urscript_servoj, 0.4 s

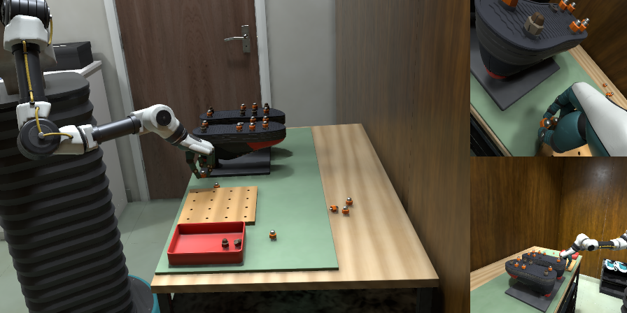R joints -16 26 109 10 -56 25, 372 -368 855, 0 0 -100, 98 -22 0, 4, tips 15 32 124, 16 60 125, 6 43 69, -10 40 61, -21 40 56. Torso joints 460. Base. Camera -90 -1588 1439, 39 84 -38, 89 -46 -9
servoj([-0.2812, 0.4567, 1.8938, 0.1720, -0.9813, 0.4426])
rq_move(243)
set_thumb([0.015, 0.032, 0.124])
set_index([0.016, 0.060, 0.125])
set_middle([0.006, 0.043, 0.069])
set_ring([-0.010, 0.040, 0.061])
set_little([-0.021, 0.040, 0.056])
set_torso([0.460])
set_base([0.000, 0.000, 0.0000])

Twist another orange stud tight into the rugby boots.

servoj([-0.2934, 0.9381, 2.0593, 0.8201, -0.9427, 0.1003])
rq_move(255)
set_thumb([0.017, 0.045, 0.120])
set_index([0.018, 0.047, 0.121])
set_middle([0.006, 0.043, 0.065])
set_ring([-0.010, 0.041, 0.057])
set_little([-0.021, 0.041, 0.053])
set_base([0.000, 0.000, 0.0004])
